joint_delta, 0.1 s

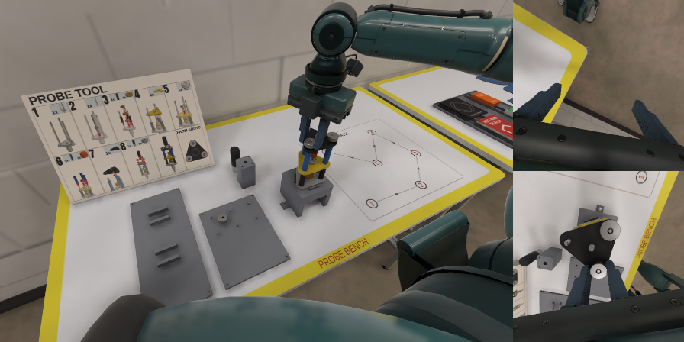R joints 109 67 -105 111 98 -90 -72, 414 -315 1040, 0 1 -100, -91 -42 0, 24. L joints 93 96 -99 136 -94 86 -123, 278 361 967, 0 -1 -100, -29 96 -1, 110. Torso joints 427. Base. Head -26 46. Camera 102 -35 1356, 63 -30 -72, -43 -90 0

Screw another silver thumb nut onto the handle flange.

R524497474500505505757476 L503500504501504505501500 T497 B500500500
